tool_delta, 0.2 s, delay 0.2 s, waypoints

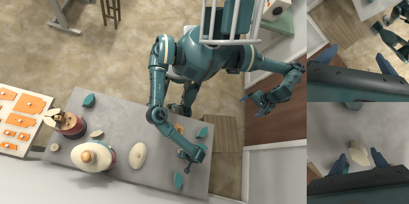R 349 1023 26, 0 100 0, -97 0 23, 68. L 676 791 291, 0 100 0, -62 0 79, 106. Base. Camera 1835, 14 93 34, 99 -15 0

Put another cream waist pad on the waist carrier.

R499500531500500500500 L500500500500500500500 B500500500
